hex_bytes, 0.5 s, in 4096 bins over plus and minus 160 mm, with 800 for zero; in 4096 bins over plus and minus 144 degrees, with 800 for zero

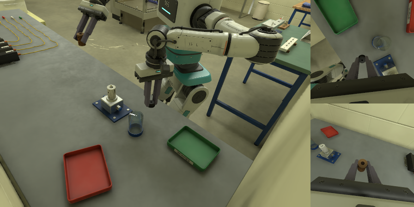R -302 368 848, -33 69 -64, -88 0 47, 32. L 30 483 582, -1 100 0, -89 0 -46, 24. Base. Camera 1417, 6 64 76, 100 -10 0

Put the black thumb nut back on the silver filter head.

7FC8067F8800800800C7A541B144F87FF80576AE80800800800
